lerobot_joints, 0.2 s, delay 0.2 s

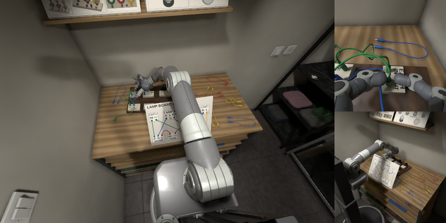R joints -3 76 4 52 43 70 -46, 803 285 86, 10 81 -58, 99 -12 0, 12, tips 0 -18 158, 30 123 159, 0 17 160, -30 124 158. Torso joints 838. Base. Head -9 55. Camera 12 145 877, 56 -9 -82, -16 -99 0
{"j1.pos": -2.9, "j2.pos": 76.4, "j3.pos": 4.2, "j4.pos": 51.9, "j5.pos": 42.8, "j6.pos": 69.7, "j7.pos": -46.4, "grip.pos": 8, "thumb_x.pos": 0.0, "thumb_y.pos": -18.2, "thumb_z.pos": 158.0, "index_x.pos": 30.3, "index_y.pos": 122.9, "index_z.pos": 158.6, "middle_x.pos": 0.0, "middle_y.pos": 16.9, "middle_z.pos": 160.1, "ring_x.pos": -30.3, "ring_y.pos": 123.8, "ring_z.pos": 157.9, "t1.pos": 838.4, "forward.pos": 0.0, "left.pos": 0.0, "turn_left.pos": 0.0, "pan.pos": -9.3, "tilt.pos": 55.1}

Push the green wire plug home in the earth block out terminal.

{"j1.pos": -2.8, "j2.pos": 76.6, "j3.pos": 4.4, "j4.pos": 51.7, "j5.pos": 42.6, "j6.pos": 69.9, "j7.pos": -46.8, "grip.pos": 2, "thumb_x.pos": 0.0, "thumb_y.pos": -13.2, "thumb_z.pos": 158.0, "index_x.pos": 30.3, "index_y.pos": 124.9, "index_z.pos": 156.7, "middle_x.pos": 0.0, "middle_y.pos": 11.9, "middle_z.pos": 160.1, "ring_x.pos": -30.3, "ring_y.pos": 125.0, "ring_z.pos": 156.8, "t1.pos": 838.4, "forward.pos": 0.0, "left.pos": 0.0, "turn_left.pos": 0.0, "pan.pos": -9.3, "tilt.pos": 55.1}
